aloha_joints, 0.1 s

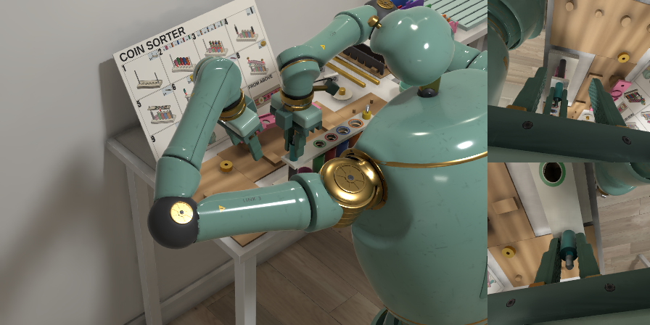R joints 119 -8 -84 95 -115 114 157, 371 118 138, 0 0 -100, -100 0 0, 19. L joints 128 76 -80 130 162 -113 9, 373 250 211, 1 -34 -94, 100 0 0, 55. Torso joints 184. Base. Camera -605 1068 1241, 59 -49 -64, -64 -77 0
[2.237, 1.323, -1.399, 2.277, 2.826, -1.965, 0.149, 0.50, 2.073, -0.145, -1.466, 1.663, -1.999, 1.983, 2.741, 0.18, 0.184, 0.000, 0.000, 0.000]

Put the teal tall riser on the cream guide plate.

[2.237, 1.323, -1.399, 2.277, 2.827, -1.965, 0.149, 0.50, 2.072, -0.144, -1.466, 1.666, -1.999, 1.982, 2.742, 0.37, 0.184, 0.000, 0.000, 0.000]
